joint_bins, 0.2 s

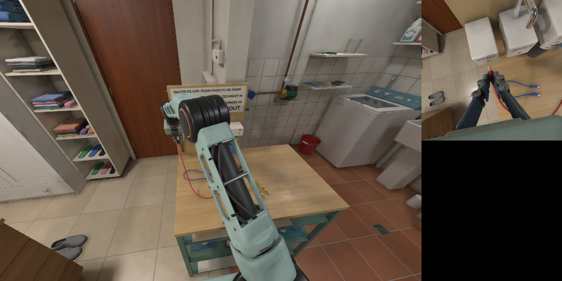R joints -21 43 -1 69 -12 44 27, 722 210 247, 43 0 -90, -1 -100 0, 13. Torso joints 430. Base. Head -9 35. Camera 7 122 743, 80 -12 -58, -15 -99 0

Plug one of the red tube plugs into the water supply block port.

129 131 129 122 129 131 126 0 128 128 128 128 128 128
